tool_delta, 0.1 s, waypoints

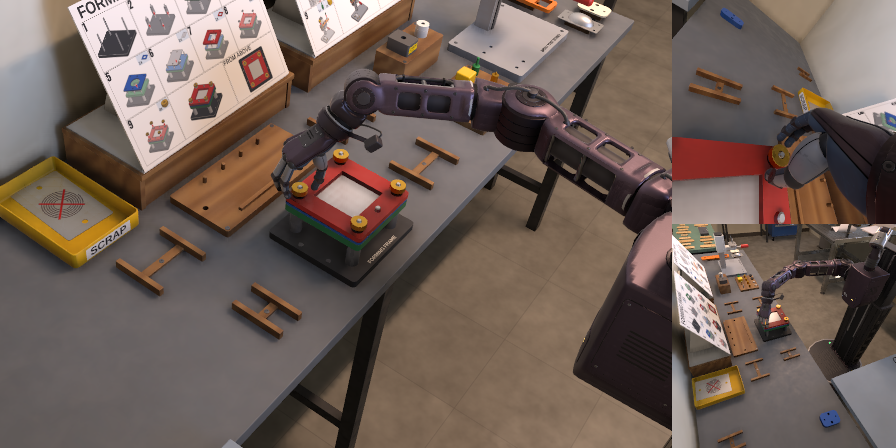R 50 965 1088, 0 100 0, -93 0 -36, 39, tips 12 14 104, 20 65 106, 5 65 105, -8 34 55, -18 33 50. Base. Camera 1080, 8 69 72, 99 -11 0

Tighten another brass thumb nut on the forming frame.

R500500502500500500496t501505500i500497500m500496500r500500499l500500499 B500500500
